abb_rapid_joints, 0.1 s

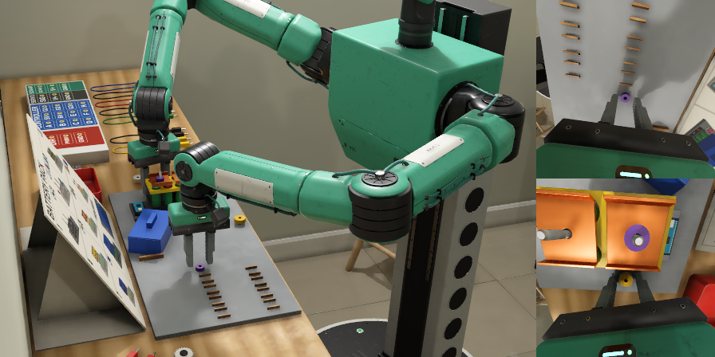R joints -55 128 37 115 100 -60 -35, 513 -321 876, 0 0 -100, 100 -7 0, 35. L joints 89 16 -95 89 -91 85 -35, 592 -3 886, 0 0 -100, 95 -31 0, 28. Torso joints 577. Camera 1294 1138 1767, -53 -71 -46, -81 59 3
T_ROB_R: MoveAbsJ [-55.5,128.2,37.0,115.2,99.9,-59.7,-34.8], vmax, fine, tool0;
T_ROB_R: g_MoveTo 35.2;
T_ROB_L: MoveAbsJ [89.3,16.4,-95.0,89.0,-90.8,84.7,-35.2], vmax, fine, tool0;
T_ROB_L: g_MoveTo 28.1;
Set_torso [577.4];

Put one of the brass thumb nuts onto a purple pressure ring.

T_ROB_R: MoveAbsJ [-55.6,128.2,37.1,115.0,100.0,-59.8,-35.5], vmax, fine, tool0;
T_ROB_R: g_MoveTo 30.2;
